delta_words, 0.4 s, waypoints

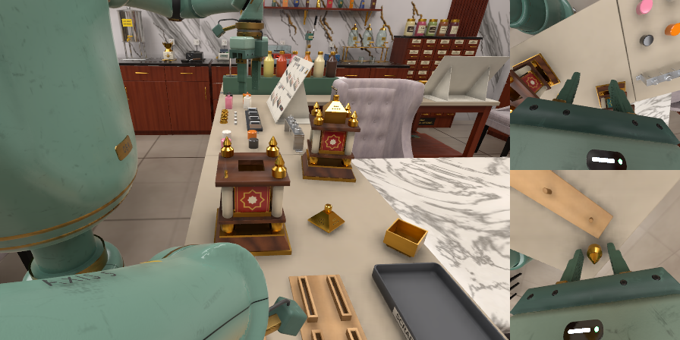R -33 370 127, 0 100 0, 75 0 -66, 45. L -13 135 770, 0 100 0, 52 0 86, 54. Base. Camera 386, 1 44 90, 100 -2 0

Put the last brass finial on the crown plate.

R right 0 close 26 L right 0 ccw 1 B500500500
